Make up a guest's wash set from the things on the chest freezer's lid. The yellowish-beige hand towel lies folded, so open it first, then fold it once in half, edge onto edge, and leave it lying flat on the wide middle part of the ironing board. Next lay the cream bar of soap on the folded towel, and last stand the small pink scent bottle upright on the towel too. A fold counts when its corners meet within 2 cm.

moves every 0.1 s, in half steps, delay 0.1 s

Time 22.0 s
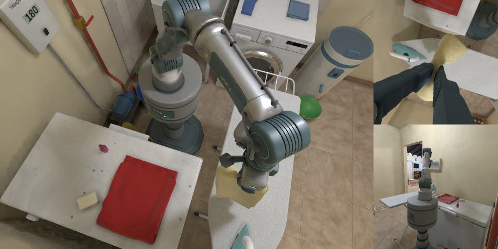C567 R547647272504599488530510595007e502595365

R641512517502502497500
R639518525504502498500
R636520533504500498500
R633522540506500499500
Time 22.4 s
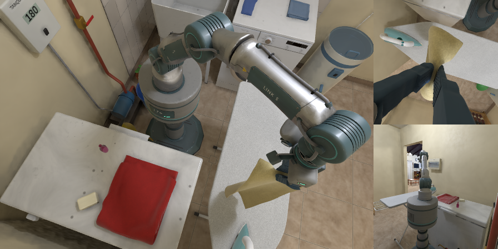C567 R576650276504599491531508595007e517604358

R630524544506500499500
R626530548506500499500
R620536556504500501500
R605548567
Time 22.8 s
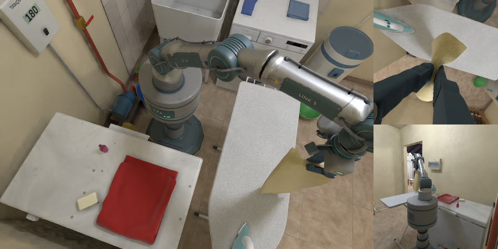C567 R599655283503600494531505595006e535618354

R586562578499502502500
R562572587493502502500
R543578593490500503500
R533582593490500503500
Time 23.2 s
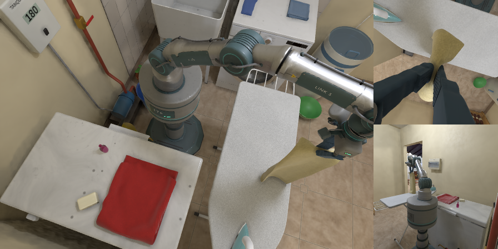C567 R619670300500600492531508595007e544621361

R528584592490502503500
R528586592489502504500
R528586592489500504500
R528586592489500504500
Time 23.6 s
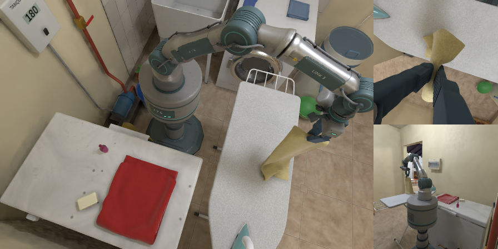C567 R625687318497599485531515594007e544613373

R528584592489500504500
R527584593489500504500
R527586593489500504500
R528586592489500504500
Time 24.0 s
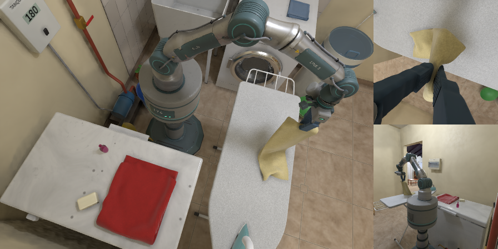C567 R630705336494597477530524592007e549613383

R528586592489500504500
R529584590489500504500
R527586591489500504500
R528586592490500503500
